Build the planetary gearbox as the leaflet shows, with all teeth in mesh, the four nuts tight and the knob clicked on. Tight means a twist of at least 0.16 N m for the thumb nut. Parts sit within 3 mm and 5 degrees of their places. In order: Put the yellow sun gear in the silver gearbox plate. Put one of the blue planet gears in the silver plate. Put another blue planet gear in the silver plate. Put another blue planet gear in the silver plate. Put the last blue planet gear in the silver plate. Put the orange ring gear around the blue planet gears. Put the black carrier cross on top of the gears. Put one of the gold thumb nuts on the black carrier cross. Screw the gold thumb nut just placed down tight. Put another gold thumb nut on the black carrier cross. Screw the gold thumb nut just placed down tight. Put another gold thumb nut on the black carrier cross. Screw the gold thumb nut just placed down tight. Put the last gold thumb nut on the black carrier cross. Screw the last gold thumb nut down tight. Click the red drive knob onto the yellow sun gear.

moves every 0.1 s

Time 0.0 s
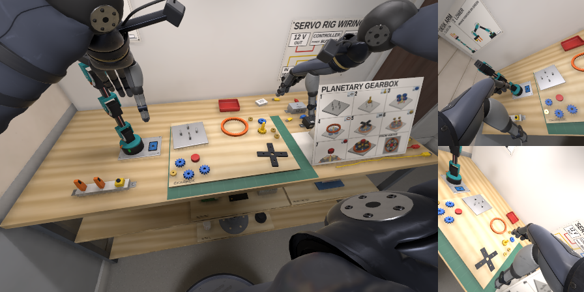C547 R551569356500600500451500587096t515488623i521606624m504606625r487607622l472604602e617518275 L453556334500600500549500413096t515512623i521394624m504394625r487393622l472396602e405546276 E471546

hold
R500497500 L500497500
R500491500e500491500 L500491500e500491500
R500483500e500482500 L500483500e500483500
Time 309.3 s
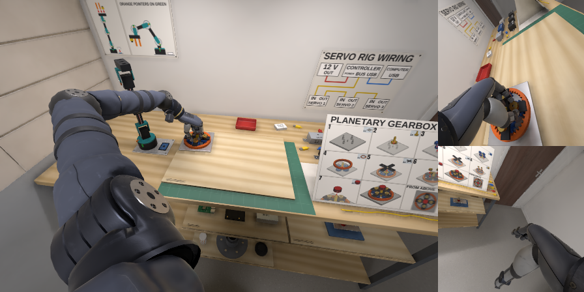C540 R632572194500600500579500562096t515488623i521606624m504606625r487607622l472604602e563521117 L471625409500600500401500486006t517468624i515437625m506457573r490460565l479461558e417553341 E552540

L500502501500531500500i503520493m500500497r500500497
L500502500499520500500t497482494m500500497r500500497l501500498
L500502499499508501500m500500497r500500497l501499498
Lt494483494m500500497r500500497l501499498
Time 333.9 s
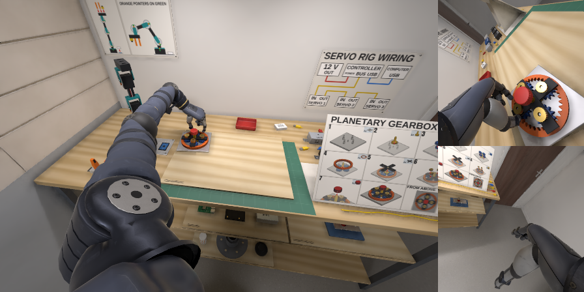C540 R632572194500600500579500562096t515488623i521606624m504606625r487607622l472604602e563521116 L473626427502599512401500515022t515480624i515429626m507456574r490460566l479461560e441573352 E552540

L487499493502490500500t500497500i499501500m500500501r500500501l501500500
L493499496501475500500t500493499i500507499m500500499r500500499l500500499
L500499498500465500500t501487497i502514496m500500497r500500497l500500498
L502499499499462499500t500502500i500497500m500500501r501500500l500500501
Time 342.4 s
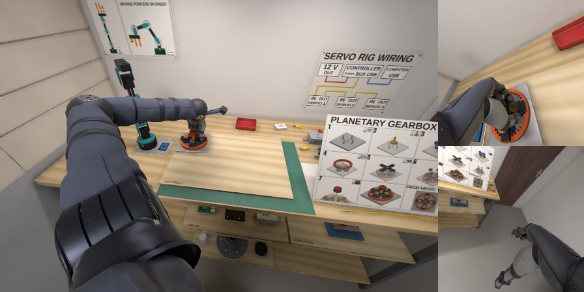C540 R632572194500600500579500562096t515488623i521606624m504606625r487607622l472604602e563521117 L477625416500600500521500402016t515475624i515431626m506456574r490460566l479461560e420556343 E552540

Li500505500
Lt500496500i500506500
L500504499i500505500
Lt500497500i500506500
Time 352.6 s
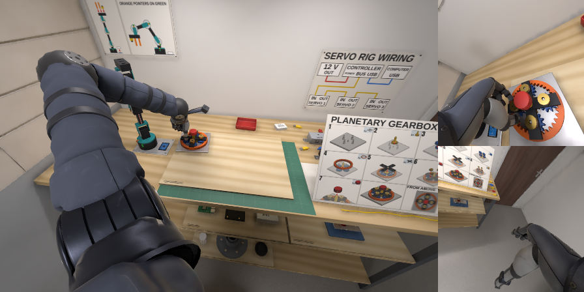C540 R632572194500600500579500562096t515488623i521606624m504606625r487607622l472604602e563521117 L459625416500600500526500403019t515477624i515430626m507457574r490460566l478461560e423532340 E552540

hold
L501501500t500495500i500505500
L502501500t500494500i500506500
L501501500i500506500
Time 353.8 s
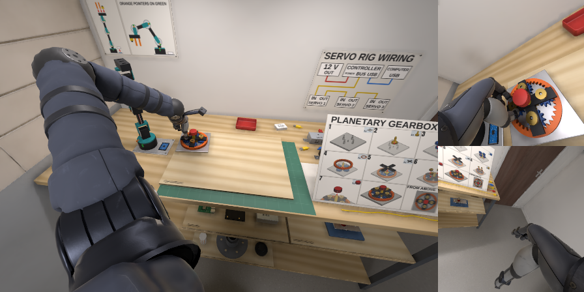C540 R632572194500600500579500562096t515488623i521606624m504606625r487607622l472604602e563521117 L459626416500600500507500400005t518468624i515438625m507456571r490460563l479461557e423530339 E552540

L499500499500524500500m500500497r500500497l500500498
L500500499500516500500t499469486m500500497r500500497l500500498
Lt496470486m500500497r500500497l500500498
hold
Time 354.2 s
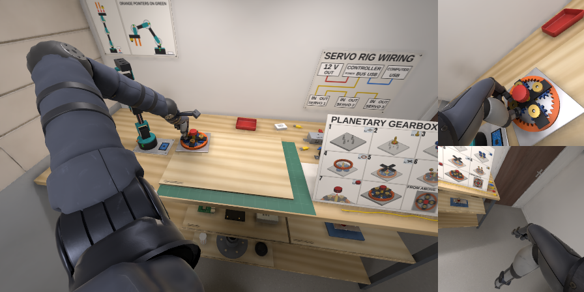C540 R632572194500600500579500562096t515488623i521606624m504606625r487607622l472604602e563521116 L459625416500600500488500401005t522467624i515438625m507456567r491460560l479460555e423528338 E552540

L501500499t494470486m500500497r500499497l500499498
Lt496477491i505527488r500499498
Lt498492498i502510498m500500501r500500501l501500500
Lt500501500i500499500l500501501
Lt500502500i500498500
Lt500503500i500497500l500500501
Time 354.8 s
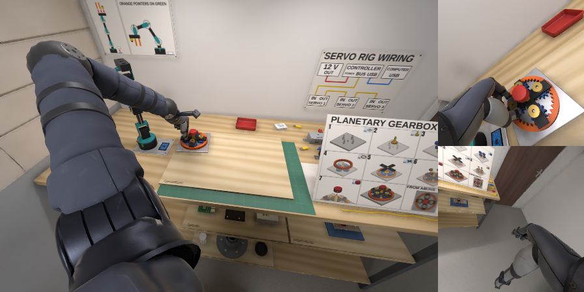C540 R632572194500600500579500562096t515488623i521606624m504606625r487607622l472604602e563521117 L459625416500600500488500401008t522469624i515435626m507456567r491460559l479460554e423528338 E552540

Lt500504500i500497500
Lt497509500i500491499m500500502r500500502l500500502
Lt495508500i500493499m499499503r500501503l500500503
Lt495506501m499499504r500500502
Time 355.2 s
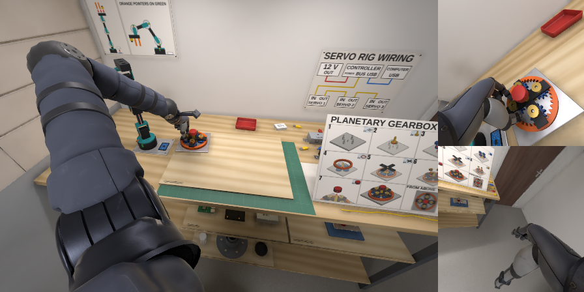C540 R632572194500600500579500562096t515488623i521606624m504606625r487607622l472604602e563521117 L459625416500600500488500401020t519477624i515428625m507456569r491460561l478460556e423528338 E552540

R500500501 L499500500t496503500i500499500m500500505r500500502
Lt498501500r500500502l500500502
R500500499 L500499500m500500502
Lt499500500m500500501r499500502
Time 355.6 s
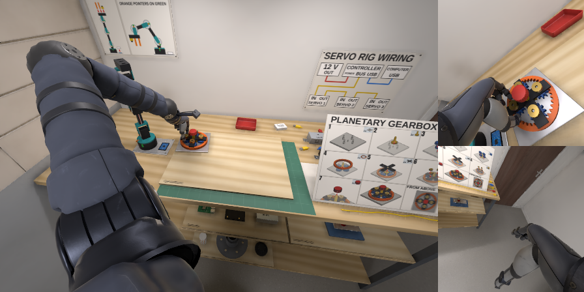C540 R632572194500600500579500562096t515488623i521606624m504606625r487607622l472604602e563521117 L459625416500600500488500401023t516479624i515426625m507456574r491460564l478460558e423528338 E552540

hold
Lr500500502l501501501
L500500500500498500500t500497500i500504500r500499501
L501500500500490500500t500496500
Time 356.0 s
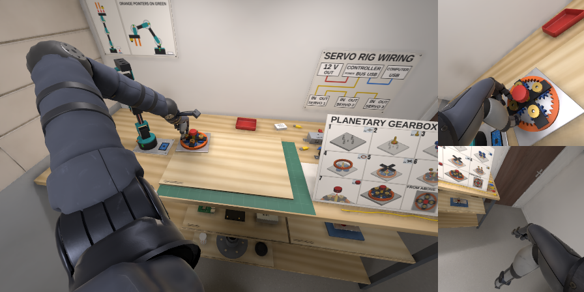C540 R632572194500600500579500562096t515488623i521606624m504606625r487607622l472604602e563522117 L459625416500600500491500400021t515478624i515428625m507456574r490460566l479461560e423528338 E552540

L502500500500480500500t501485497i502515497m500500498r500499498l500499498
L501499500500475500500t500497500i500503500m499500500r500500501l500499500e501508504
L500499500500476500500t501487497i502513497m500500498r500500499l500500498
L500500500500484500500t499506501i499495501m500500501r500500501l500501501
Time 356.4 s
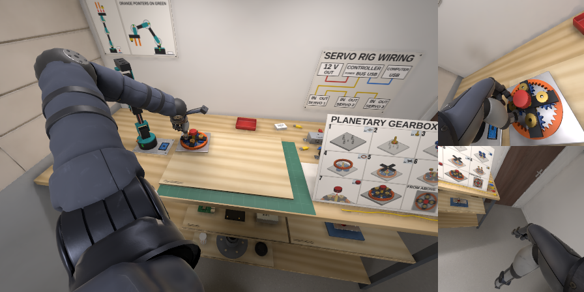C540 R632571194500600500579500562096t515488623i521606624m504606625r487607622l472604602e563521116 L459625416501600500524500403008t516469623i516436624m506456573r490460565l479461559e423531339 E552540

R500500500 Lt499506501
Lt499508502i498493501l500500501
Lt500503501i499497501
Lt501496500i500504500
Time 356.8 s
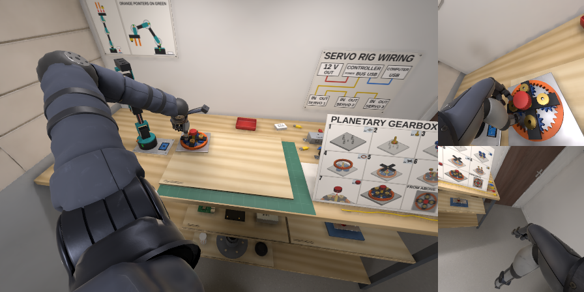C540 R632571194500600500579500562096t515488623i521606624m504606625r487607622l472604602e563521117 L459625416501600500526500404018t515476625i515429626m506456574r490460566l479461559e423532340 E552540

Lt500493500i500506500
Lt500494500i500507500
Lt500495500i500506500
Lt500496500i501506500
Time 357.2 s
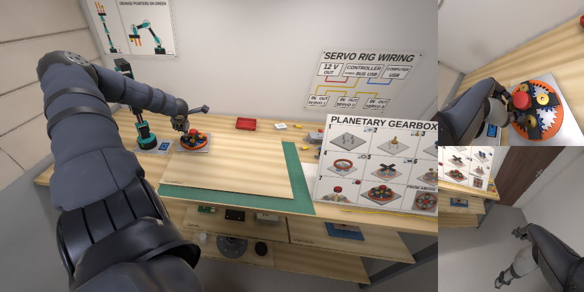C540 R632571194500600500579500562096t515488623i521606624m504606625r487607622l472604602e563521117 L459625416500600500526500403008t515470625i515436626m506456574r490460566l479461559e423532340 E552540

Lt500499499i500504499
Lt501487496i502515495m500500499r500500499l500500499
Lt503474489i505527488m500500497r500500497l501500497
Lt504466485i507534483
Lm500500497r500500497l501499497
Lm500500497r500500497l501500498
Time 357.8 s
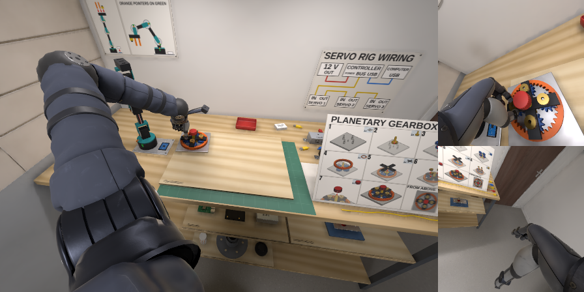C540 R632571194500600500579500562096t515488623i521606624m504606625r487607622l472604602e563521116 L459625416500600500526500403006t515468624i515438625m506456571r490460563l479461557e423532340 E552540

Lm500500497l500500498
Lm500500497r500500497l500500498
hold
L500499500500502500500m500500497r500499497l500499498
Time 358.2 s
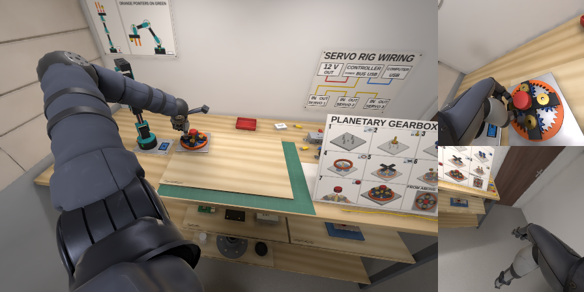C540 R632571194500600500579500562096t515488623i521606624m504606625r487607622l472604602e563521117 L459625416500600500526500403006t515468624i515438625m507456567r490460559l479460554e423532340 E552540

L500499500500510500500
L500499500500519500500
L499499500500523500500m500500497r499499498l500499498
L499499500500522500500
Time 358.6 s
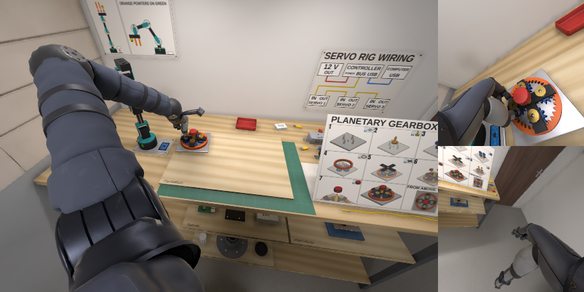C540 R632571194500600500579500562096t515488623i521606624m504606625r487607622l472604602e563521117 L459625416500600500500500400006t520468624i515438625m507456564r490459557l478459552e423529338 E552540

L500499500500514500500
Lt497468485m500499499r500498499l500499500
hold
Lt495468485i507534483
L501500500500502500500
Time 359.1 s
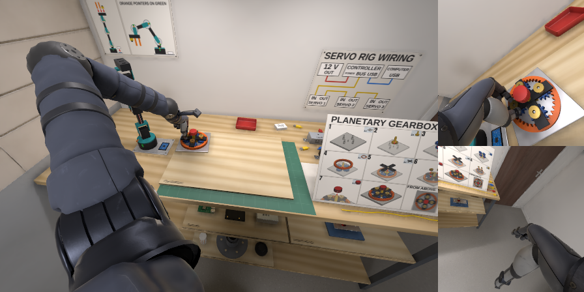C540 R632571194500600500579500562096t515488623i521606624m504606625r487607622l472604602e563521117 L459625416500600500492500400006t522467624i515438625m507455563r490457556l478458551e423528338 E552540

L500500500500510500500t494468485
L500499500500516499500
L500499500500512499500
L500499500500505500500t493468485i507534482
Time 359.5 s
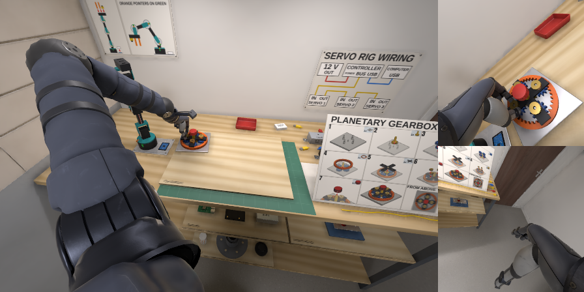C540 R632571194500600500579500562096t515488623i521606624m504606625r487607622l472604602e563521117 L458625416501600500477500403006t522467624i515438625m507455563r490457556l478458551e423527338 E552540

hold
Lt492468485
Lt494476490i505527488
Lt497491497i502510497
Lt500501500i500499500
Lt500502500i500498500
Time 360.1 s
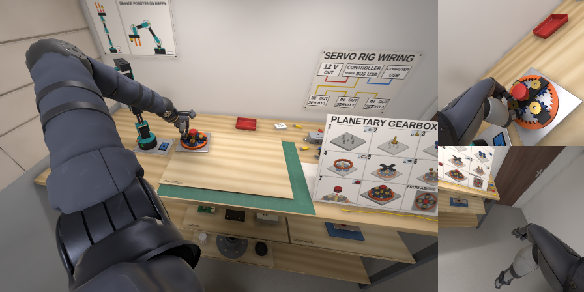C540 R632571194500600500579500562096t515488623i521606624m504606625r487607622l472604602e563521116 L458625416500600500476500403007t522469624i515438625m507455563r490457556l478458551e423527338 E552540

Lt499503500i500497500
Lt499503500i500496500
Lt496510500i500490500m500501505r500502504l501502503
Lt495508500i500492500m500501504r500501503l500501503
